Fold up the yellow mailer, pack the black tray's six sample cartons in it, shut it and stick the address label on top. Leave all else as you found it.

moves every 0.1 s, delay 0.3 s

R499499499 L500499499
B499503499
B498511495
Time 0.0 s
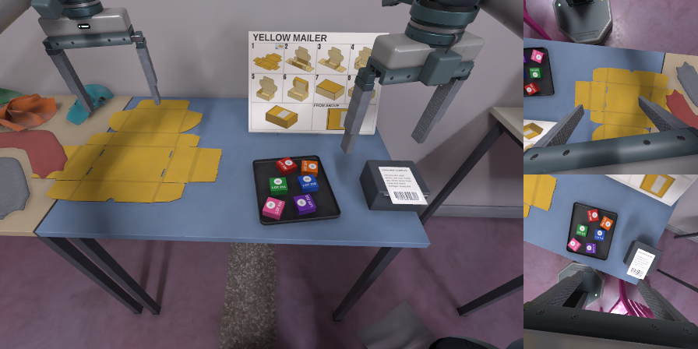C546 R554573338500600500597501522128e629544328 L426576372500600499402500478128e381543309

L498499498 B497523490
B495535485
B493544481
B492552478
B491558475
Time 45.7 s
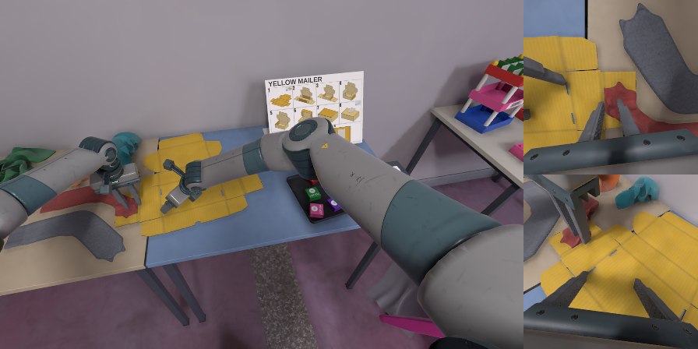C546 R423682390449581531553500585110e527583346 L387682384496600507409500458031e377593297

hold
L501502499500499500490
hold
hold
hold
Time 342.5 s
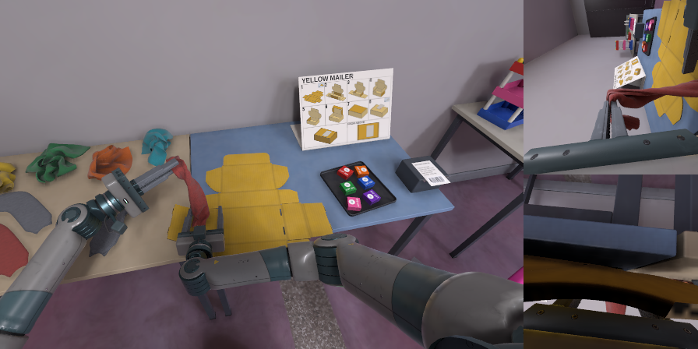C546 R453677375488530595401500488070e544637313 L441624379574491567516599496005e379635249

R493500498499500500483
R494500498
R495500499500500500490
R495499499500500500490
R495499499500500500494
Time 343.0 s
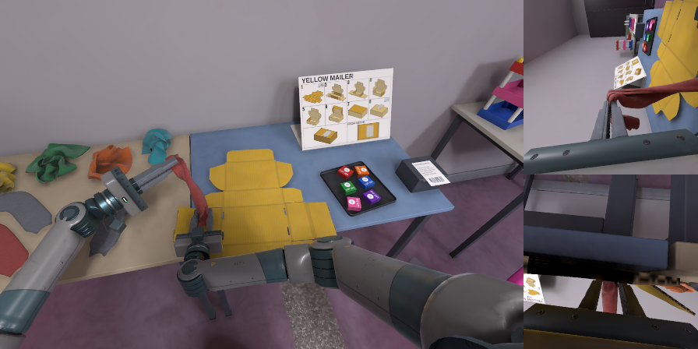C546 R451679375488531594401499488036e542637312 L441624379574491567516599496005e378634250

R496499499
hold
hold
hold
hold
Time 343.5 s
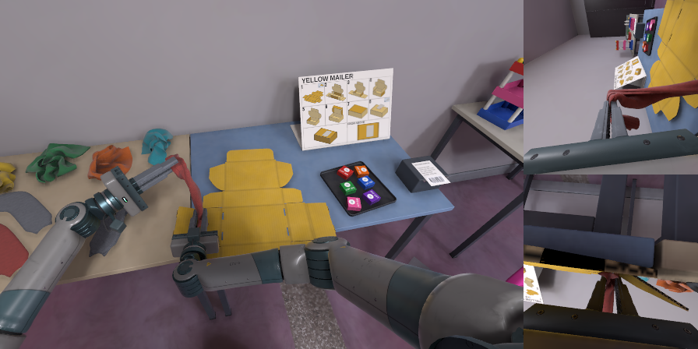C546 R448679375488530595401499488020e539637312 L441624379574491567516599496005e378634250

hold
hold
R502500499
hold
hold
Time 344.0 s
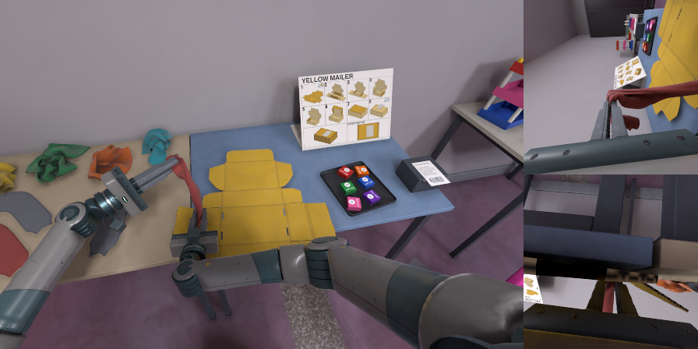C546 R448679375488530595401499488020e539637312 L441624379574491567516599496005e378634250

hold
L502498500501500499500
L505494502504500495500
L507490503507500490500
L507488503510500487500
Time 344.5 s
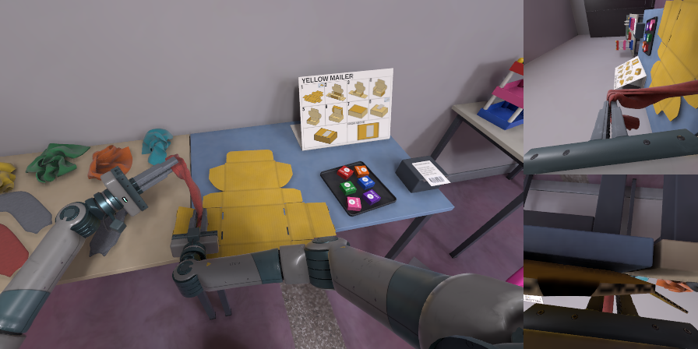C546 R449679375488530595401499488020e539637312 L441624379574491567516599496005e378634250

L504488502511500487500
L501488500511500486500
L500488499511500486500
L500488500511500486500
L501488500511500486500
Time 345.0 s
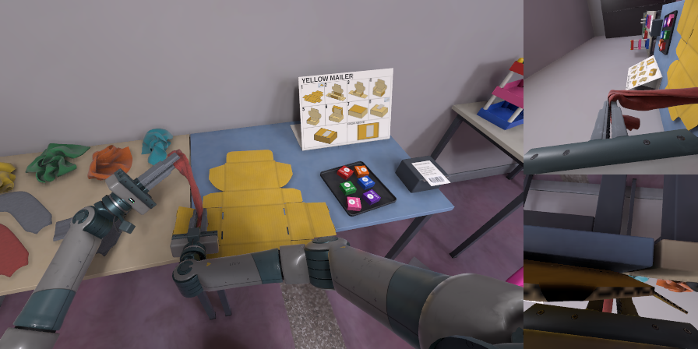C546 R449679375488530595401499488020e539637312 L443620381572473564530595507005e390642251

L501488501509500488500
L501488501507500491500
L501490501504500494500
hold
hold
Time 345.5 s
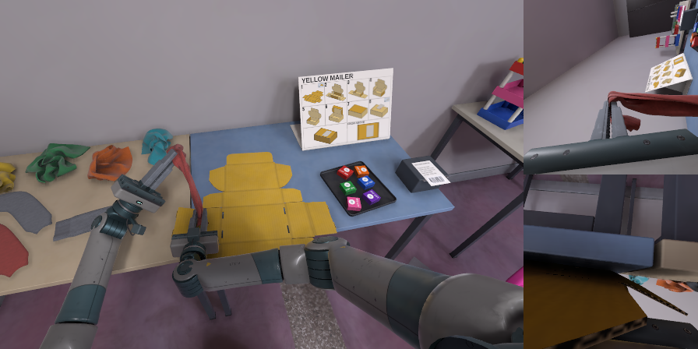C546 R448679375488530595401499488020e539637312 L442615381564449557548585522005e408649256

hold
hold
hold
hold
hold
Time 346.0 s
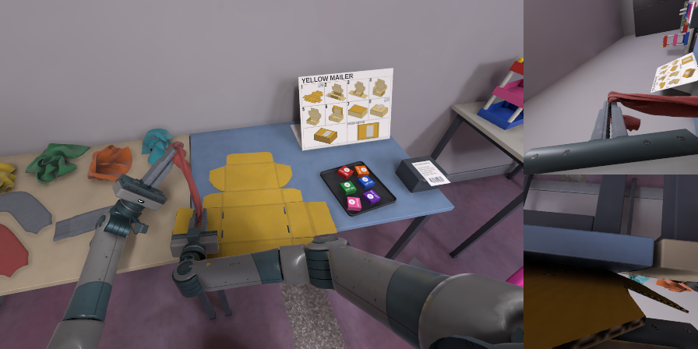C546 R448679375488530595401499488020e539637312 L442614381563446557550583523005e410649257

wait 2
R500500499500500499506 L506492500501499500500
R499500499 L510487501502499501500
R498500498 L509484501502499501500
R500501498499500500500 L505483501
L502483501
L502482501
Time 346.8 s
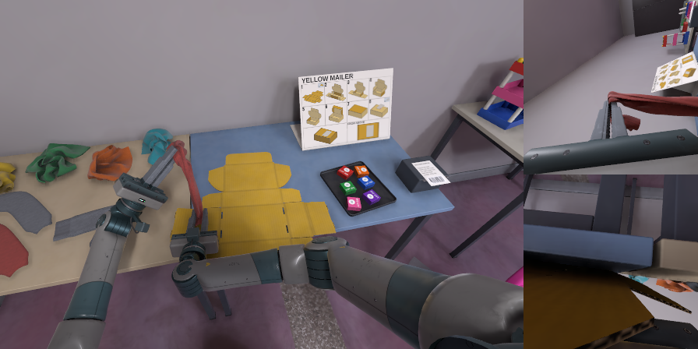C546 R448678375488530595401500488026e539637312 L443613381563447557549584524005e410649257

L502483501
L501482501
L500482501
L500482501
L501486500
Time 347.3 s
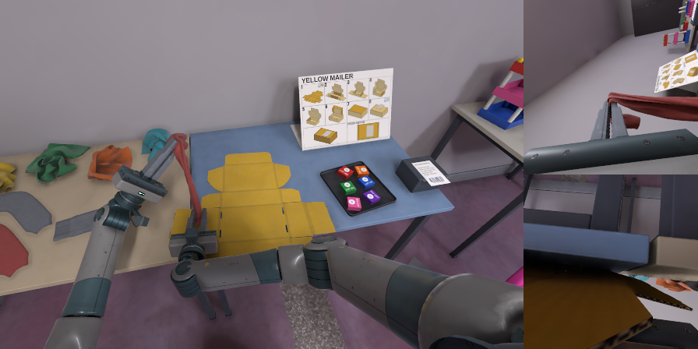C546 R448678375488530595401499488026e538637311 L444606382563447556548584525006e409648259

L502490500
hold
L502492501
hold
hold
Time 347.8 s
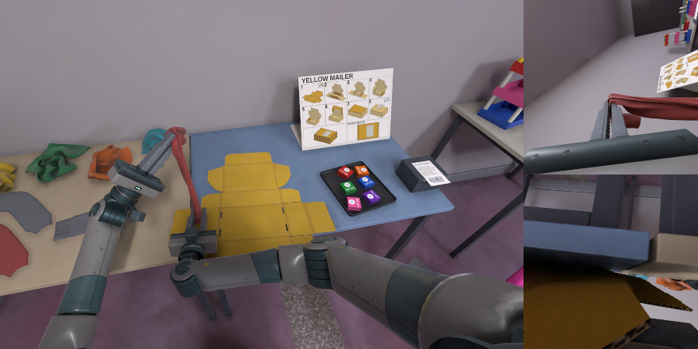C546 R448677375488530595401499488026e538637312 L444603382564447556547584525006e407647259

hold
hold
hold
hold
hold
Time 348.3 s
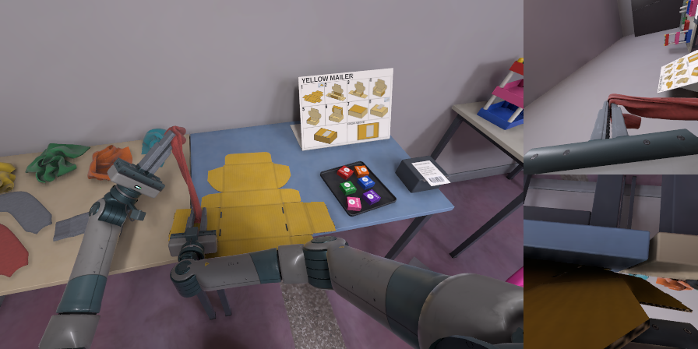C546 R448677375488529595401499488026e538637312 L444602382564447556548584525006e407647259

L503491498501499499500
L504487496
L504484496501499499500
R502506498 L503483499
L501483501
L501482502
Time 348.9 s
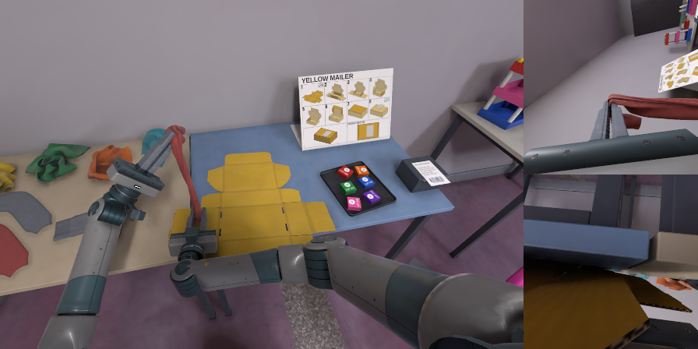C546 R448677375488529595401499488026e538637312 L444600382564447556547584526006e407647259

L501481502
L502479502
L502479502
L502480501
L502484501
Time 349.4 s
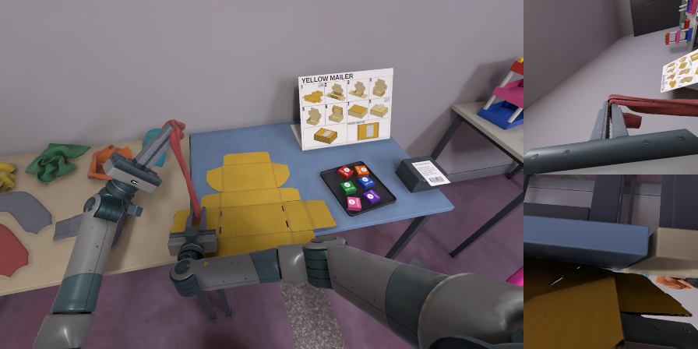C546 R447676375488529595401498488026e538636312 L444595382564448556546585527006e405646259

hold
hold
hold
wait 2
L502487502502499495500
L502484502503500493500
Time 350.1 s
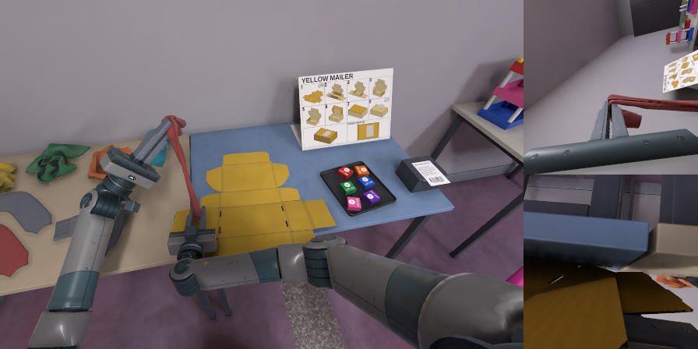C546 R447675375488528595401498488026e538636312 L444593382564448556546585527006e404646260

L502483502503500493500
L502482502
L502479503
L502478503
L501478503
L501479502
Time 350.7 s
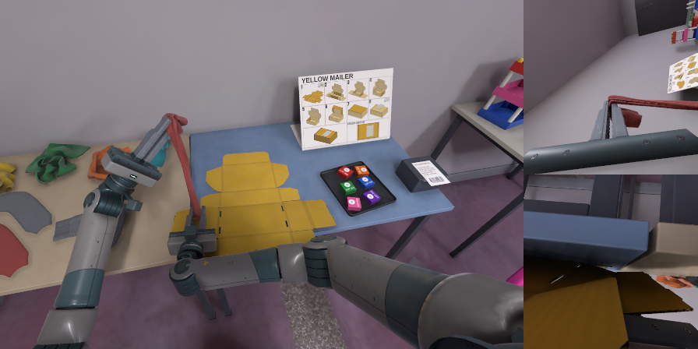C546 R447675375488528595401498488026e538636312 L444590382562444554548582529006e407646262

L501481502
hold
hold
hold
hold
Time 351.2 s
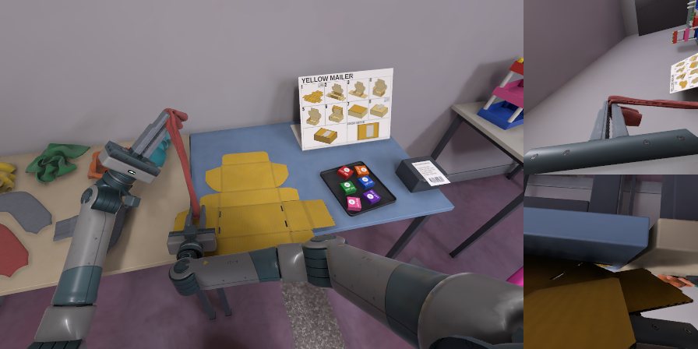C546 R447675376488528595401499488026e538636312 L444587383563444555548583529007e406645262

hold
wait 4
L501483502502500494500
L501480502503500492500
L501477502504500491500
L502476502504500491500
